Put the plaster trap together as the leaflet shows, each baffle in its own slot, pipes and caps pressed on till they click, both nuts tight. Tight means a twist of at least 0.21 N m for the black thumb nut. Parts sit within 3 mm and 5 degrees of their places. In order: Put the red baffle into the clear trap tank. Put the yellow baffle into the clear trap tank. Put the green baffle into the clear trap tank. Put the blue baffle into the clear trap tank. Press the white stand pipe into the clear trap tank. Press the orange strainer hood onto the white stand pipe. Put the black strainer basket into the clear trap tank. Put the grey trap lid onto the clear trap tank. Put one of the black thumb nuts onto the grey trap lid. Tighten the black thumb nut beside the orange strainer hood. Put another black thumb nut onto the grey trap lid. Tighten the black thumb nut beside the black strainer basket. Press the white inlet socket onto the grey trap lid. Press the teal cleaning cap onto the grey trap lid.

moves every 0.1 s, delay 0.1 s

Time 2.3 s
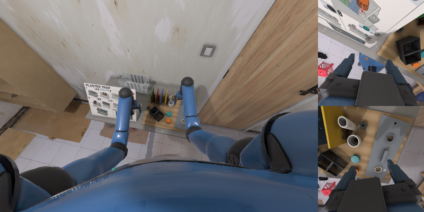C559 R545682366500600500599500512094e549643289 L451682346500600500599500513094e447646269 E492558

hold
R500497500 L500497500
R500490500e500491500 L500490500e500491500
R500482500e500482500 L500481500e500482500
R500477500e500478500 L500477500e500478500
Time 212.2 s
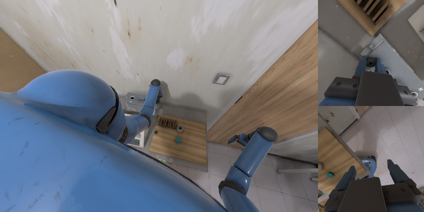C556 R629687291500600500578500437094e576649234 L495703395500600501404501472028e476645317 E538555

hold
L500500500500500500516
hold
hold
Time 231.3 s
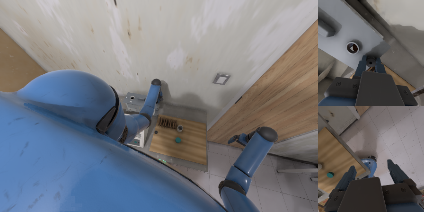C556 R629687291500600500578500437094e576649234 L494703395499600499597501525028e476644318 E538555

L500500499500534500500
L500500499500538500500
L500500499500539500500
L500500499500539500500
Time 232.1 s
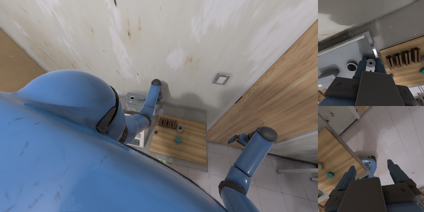C556 R629687291500600500578500437094e576649234 L495703396499600500565501424027e476645318 E538555

L500500500500539500500
L500500500500539500500
L500500500500538500500
L500500500500538500500
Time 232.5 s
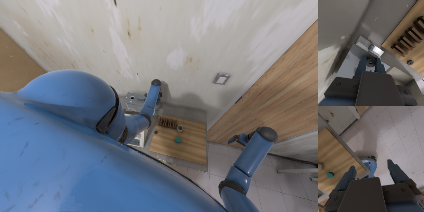C556 R629687291500600500578500437094e576649234 L495703396499600501511501401027e476645317 E538555

L500500500500539500500
L500500500500539500500
L499500500500538500500
L499500500500539500500
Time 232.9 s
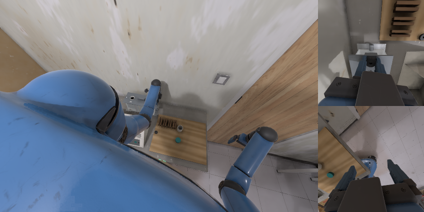C556 R629687291500600500578500437094e576649234 L495703396499600501453501412027e476645317 E538555

L500499500499539500500
L500499500499538500500
L500499500500538500500
L500499500500531500500
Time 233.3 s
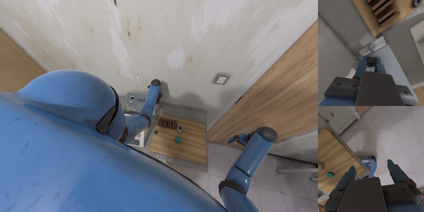C556 R629687291500600500578500437094e576649234 L495703395500600501408500460027e476645317 E538555

L500499500500516500500
hold
hold
L500499500500500500517
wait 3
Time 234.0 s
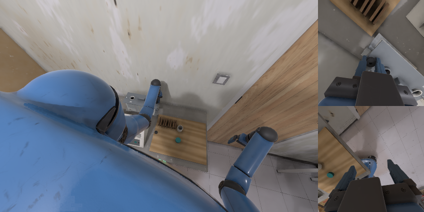C556 R629687291500600500578500437094e576649234 L495703395500600501404500473027e476645317 E538555

hold
hold
hold
hold
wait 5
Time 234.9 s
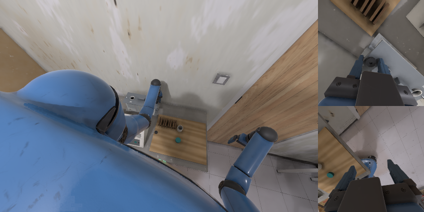C556 R629687291500600500578500437094e576649234 L495703395500600501404500473044e476645317 E538555

hold
L500500500500500500496
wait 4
L500500500500500500496
hold
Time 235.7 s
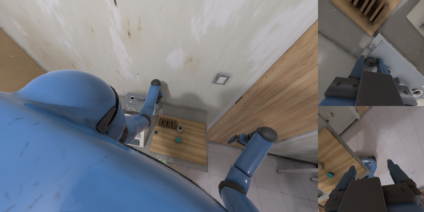C556 R629687291500600500578500437094e576649234 L495703395500600501404500473036e476645317 E538555

L499499499500500500496
hold
L500500500500500500496
hold
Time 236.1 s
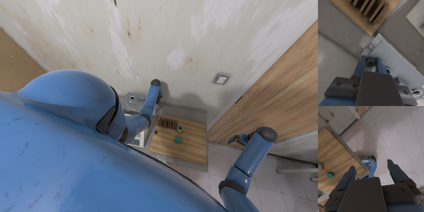C556 R629687291500600500578500437094e576649234 L495703395500600501404500473032e476645317 E538555

L500500500500500500496
hold
L500499500500500500496
hold
L500499500500500500505
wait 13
L500500500500500500515
hold
hold
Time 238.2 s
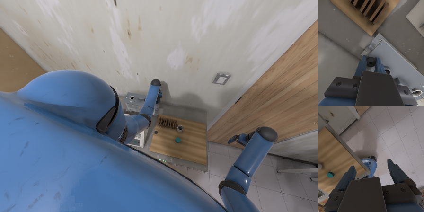C556 R629687291500600500578500437094e576649234 L495703395500600500404500473027e476645317 E538555

hold
hold
hold
hold
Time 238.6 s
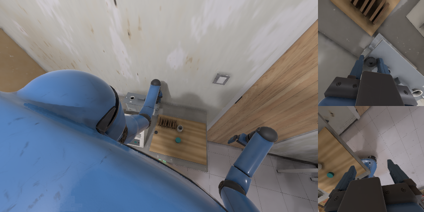C556 R629687291500600500578500437094e576649234 L495703395500600500404500473042e476645317 E538555

hold
hold
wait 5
L500499499500494500500
L500499499500482500500
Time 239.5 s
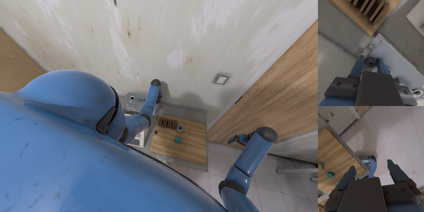C556 R629687291500600500578500437094e576649234 L495703395500600500404500472042e476645317 E538555

L500500500500473500500
L500500500500470500500
L500499500500470500500
L499499500500470500500
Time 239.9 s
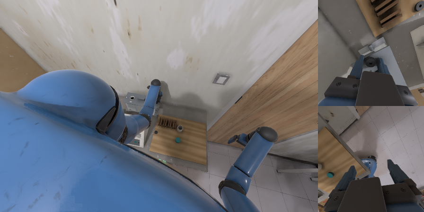C556 R629687291500600500578500437094e576649234 L495703395500600500423500436042e476645317 E538555

L499500500500470500500
L500500500500471500500
L500500500500471500500
L500499500500470499500
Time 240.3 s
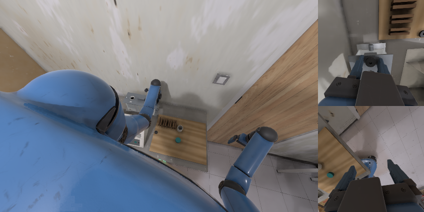C556 R629687291500600500578500437094e576649234 L495703395500600500459500409042e476645317 E538555

L500499499500470499500
L500500499499470500500
L500500500499470500500
L500499500500470500500
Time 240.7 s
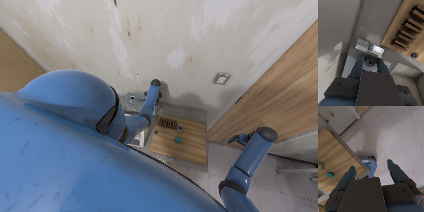C556 R629687291500600500578500437094e576649234 L495703395500600500511500401042e476645317 E538555

L500500500500470500500
L500500500500471500500
L500499500500470500500
L500500500500470500500
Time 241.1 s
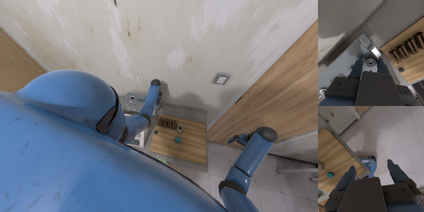C556 R629687291500600500578500437094e576649234 L495703395500600500549500413042e476645317 E538555

L500500500500470500500
L500499500500470500500
L500499500500471500500
L500500499500471500500
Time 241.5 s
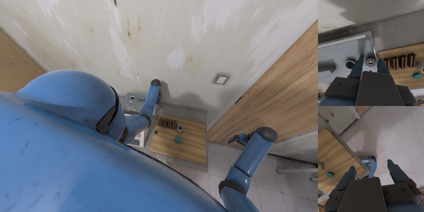C556 R629687291500600500578500437094e576649234 L495703395500600500583500444042e476645317 E538555

L500500499500470499500
L500500500500470499500
L499500500500470500500
L500499500500470500500
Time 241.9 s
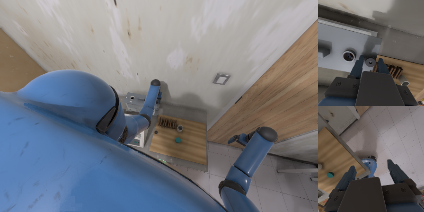C556 R629687291500600500578500437094e576649234 L494703395501600500600499493042e476645317 E538555

L500499500500470500500
L500500500499476500500
L500500500499488500500
hold
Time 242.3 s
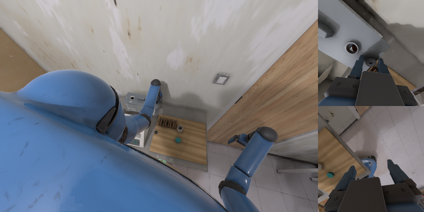C556 R629687291500600500578500437094e576649234 L495703395501600500596499526042e476645317 E538555

hold
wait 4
L500500499501500500496
hold
hold
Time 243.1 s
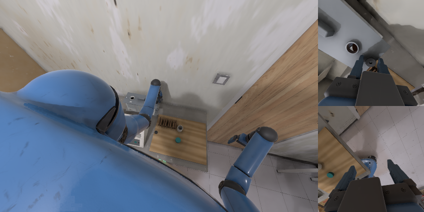C556 R629687291500600500578500437094e576649234 L495703395501600500596499527042e476645317 E538555

hold
L500499500500500500496
hold
L500500500500500500496
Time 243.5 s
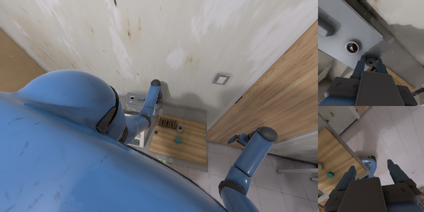C556 R629687291500600500578500437094e576649234 L495703395501600501596499527034e476645317 E538555

hold
L499499500500500500496
hold
L500499500500500500496
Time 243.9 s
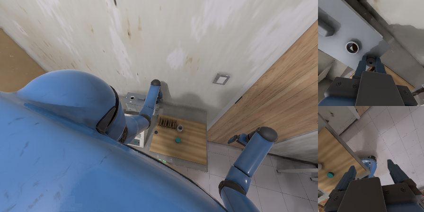C556 R629687291500600500578500437094e576649234 L495703395501600500596499527028e476645317 E538555

hold
L500499500500500500496
hold
hold
L500499500500500500505
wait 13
L500499500500503500500
L499499500500509500500
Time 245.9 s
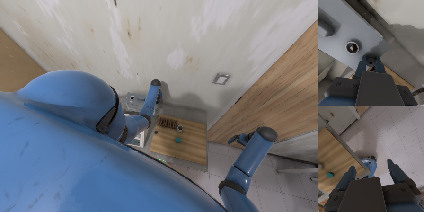C556 R629687291500600500578500437094e576649234 L495703395501600500596499526027e476645317 E538555

L499499500500514500500
L500499500500515500500
L500499500500515500500
L500499500500515500500
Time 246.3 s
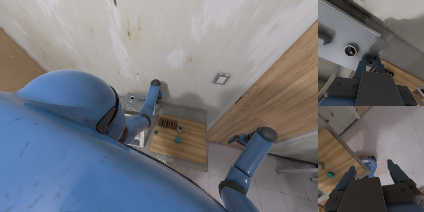C556 R629687291500600500578500437094e576649234 L494703395501600500600499506027e475645317 E538555

L500499500500515500500
L500499500500515500500
L500499500500515500500
L500499500500515500500
